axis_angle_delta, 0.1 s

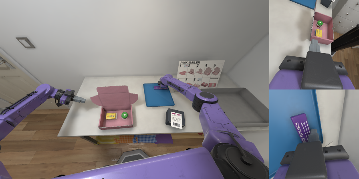R 712 -382 26, 49 -8 -87, 85 -15 50, 0. L 524 291 183, -12 -83 -54, -99 8 11, 0. Base. Head -9 50. Camera 126 -12 727, 63 -10 -77, -16 -99 0

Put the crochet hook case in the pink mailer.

right position: -0.4 0.1 -0.1; rotation: 0.21 0.98 0.04 0.7
left position: 0.0 0.0 0.0
base: 0.0 0.0 0.0
